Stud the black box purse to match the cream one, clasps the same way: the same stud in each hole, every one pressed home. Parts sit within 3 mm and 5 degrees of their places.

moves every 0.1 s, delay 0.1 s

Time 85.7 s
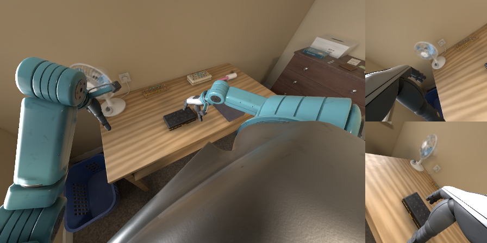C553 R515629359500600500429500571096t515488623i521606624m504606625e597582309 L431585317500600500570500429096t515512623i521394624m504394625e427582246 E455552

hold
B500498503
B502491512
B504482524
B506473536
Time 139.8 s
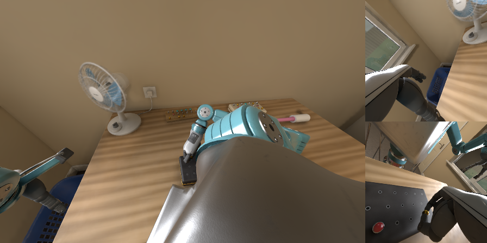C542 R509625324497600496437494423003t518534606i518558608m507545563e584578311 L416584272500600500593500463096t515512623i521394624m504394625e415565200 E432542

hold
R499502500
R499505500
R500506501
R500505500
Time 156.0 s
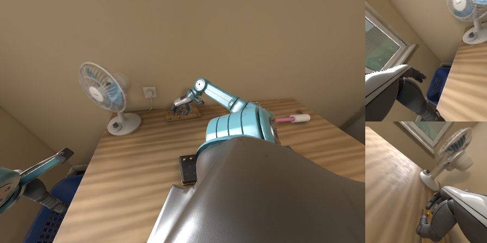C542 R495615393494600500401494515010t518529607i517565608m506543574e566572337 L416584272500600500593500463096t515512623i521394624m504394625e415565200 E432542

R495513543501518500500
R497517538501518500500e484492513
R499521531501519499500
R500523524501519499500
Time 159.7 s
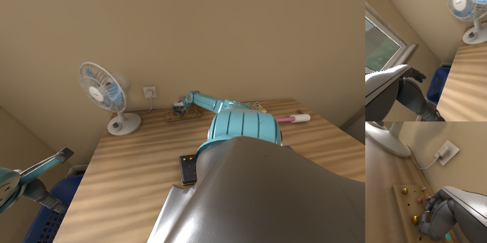C542 R492637420496600504428494569001t518534606i519557608m506543572e550574344 L416583272500600500593500463096t515512623i521394624m504394625e415564200 E432542

R500497499t500505498m500500497
R500491499m500500497
R499486500m500500497
R498486500
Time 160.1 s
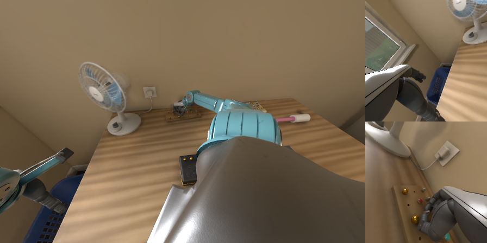C542 R492636419496600504428494569001t518534606i519557608m506544569e551573344 L416583272500600500593500463096t515512623i521394624m504394625e415564200 E432542

Rm500500497
hold
Rm500500497
hold
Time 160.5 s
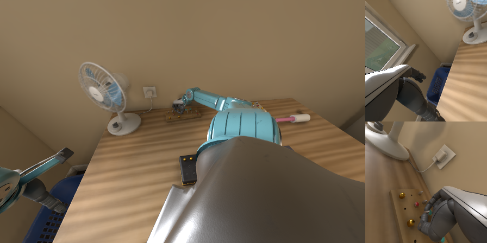C542 R491633420496600504428494569001t518534606i519557608m507544565e552571345 L416583272500600500593500463096t515512623i521394624m504394625e415564200 E432542

R500499500
R501495501m500501499
R501490501
R501484501500495500500
R501479499500490500500
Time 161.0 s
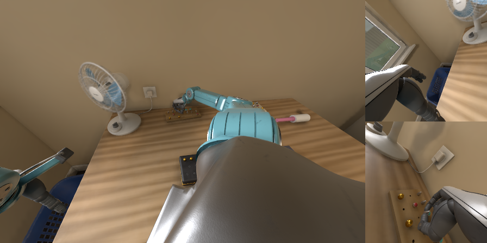C542 R492631420496600504428494569001t518534606i519557608m507544563e553570345 L416583272500600500593500463096t515512623i521394624m504394625e415564200 E432542

R502475493500485500500
R502473485500482500500
R502476474500480500500
R503482465500480500500
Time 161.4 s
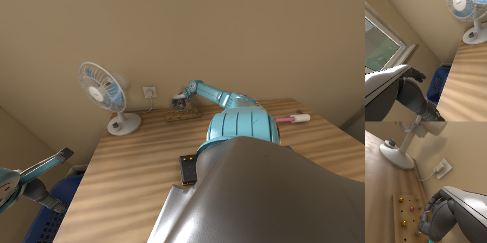C542 R492621417495600503416494553001t518534606i519557608m507545563e555567345 L416583272500600500593500463096t515512623i521394624m504394625e415564200 E432542

R504489458499480500500
R504495454499480500500
R504498454499480500500
R505499454499480500500e517506484
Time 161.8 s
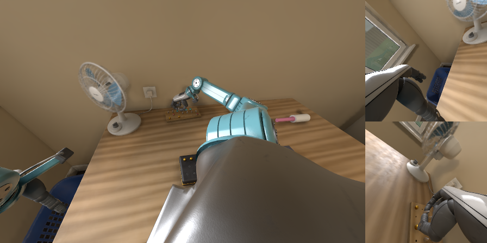C542 R494615400494600502404494527001t518534606i519557608m507545563e563570339 L416583272500600500593500463096t515512623i521394624m504394625e415565200 E432542

R505499455499480500500
R505499456499480500500
R504499455499479500500
R503501454499479500500
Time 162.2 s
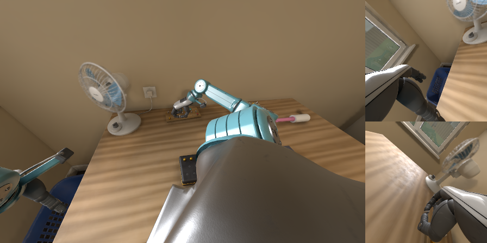C542 R496614382494600501400494498001t518534606i519557608m507545563e570573333 L416584272500600500593500463096t515512623i521394624m504394625e415565200 E432542

R504501453499480500500
R506502452499480499500
R505503452499480499500
R503503452499480500500
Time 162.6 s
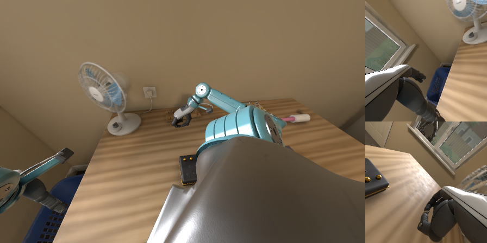C542 R498614362494600499405494469001t518534606i519557608m507545563e574575326 L416584272500600500593500463096t515512623i521394624m504394625e415565200 E432542

R503502453499480500500e508499491
R503501453499480500500e508497493
R504500453499480500500
R504500454499480500500
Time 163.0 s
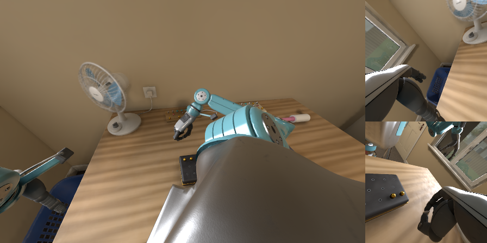C542 R500615343495600497418494443001t518534606i519557608m507545563e578575322 L416584272500600500593500463096t515512623i521394624m504394625e415565200 E432542

R505502455499480500500
R506505455499480500500
R504508457499480500500
R503510461499480500500
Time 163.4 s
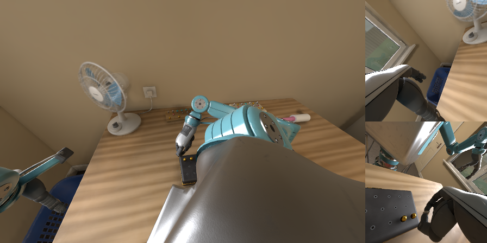C542 R502616323496600496438494422001t518534606i519557608m507545563e581575319 L416583272500600500593500463096t515512623i521394624m504394625e415564200 E432542

R502510469499480500500
R502508476500480500500
R502507483500484500500
R502506488500489500500
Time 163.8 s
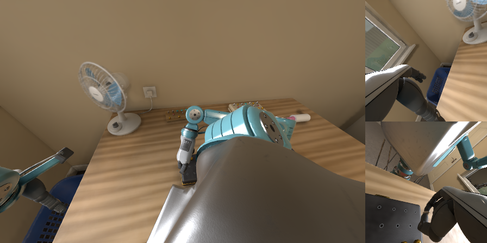C542 R503620309498600495463494407001t518534606i519557608m507545563e579574322 L416583272500600500593500463096t515512623i521394624m504394625e415564200 E432542

R501504494500494500500
hold
hold
R500500500499500500500
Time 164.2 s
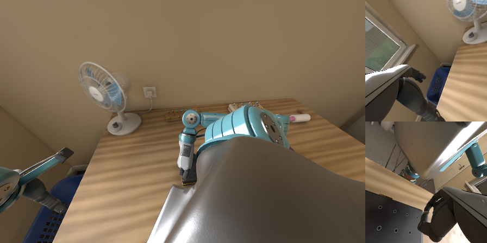C542 R504621306498600495473494404001t518534606i519557608m507545563e577574325 L416583272500600500593500463096t515512623i521394624m504394625e415564200 E432542

hold
hold
R501504500
R503507501
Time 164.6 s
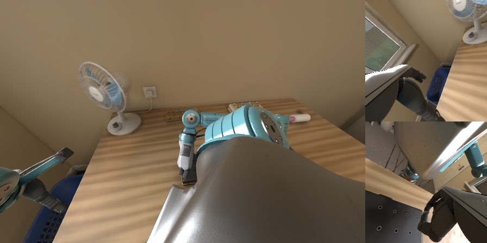C542 R504621306498600494473494404001t518534606i519557608m507545563e577574325 L416583272500600500593500463096t515512623i521394624m504394625e415564200 E432542

R502507501
R500506501
R499505501
R500503500
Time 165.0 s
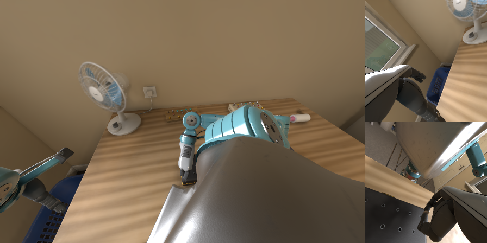C542 R504624306498600494473493404001t518534606i519557608m507545563e577574324 L416583272500600500593500463096t515512623i521394624m504394625e415564200 E432542

hold
R500501500
hold
hold
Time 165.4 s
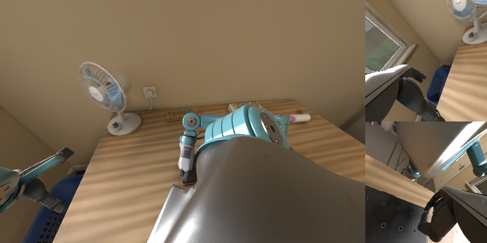C542 R504625306498600494473494404001t518534606i519557608m507545563e577575324 L416583272500600500593500463096t515512623i521394624m504394625e415564200 E432542

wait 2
R501502500
R501504500
R501505500
R500504500
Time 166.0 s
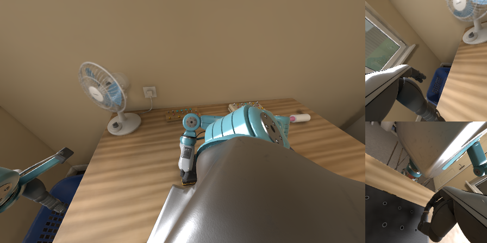C542 R504626307498600494473494404001t518534606i519557608m507545563e577575324 L417583272500600500593500463096t515512623i521394624m504394625e415564200 E432542

R500502500
hold
hold
R500503500
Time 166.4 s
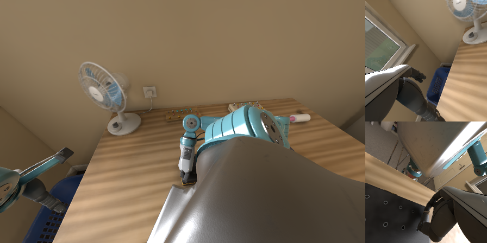C542 R505627306498600494473494404001t518535606i519557608m507545563e577575323 L416583272500600500593500463096t515512623i521394624m504394625e415564200 E432542

R500505500
R500505500
hold
R500499500
